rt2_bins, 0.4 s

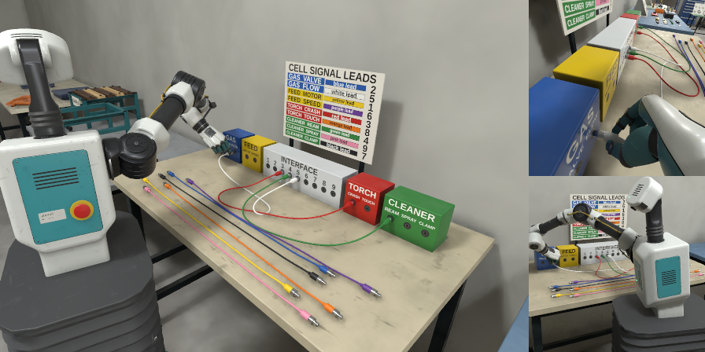R 453 -597 56, 10 -49 -86, -98 -20 0, 1, tips 16 38 124, 16 63 125, 7 45 63, -10 43 56, -22 42 51. Base. Camera -859 -88 587, 80 -42 -42, -46 -89 1

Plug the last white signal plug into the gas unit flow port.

0 132 128 129 129 128 117 255 129 141 119 131 116 120 128 128 128 128 128 128 128 128 128 128 128 128
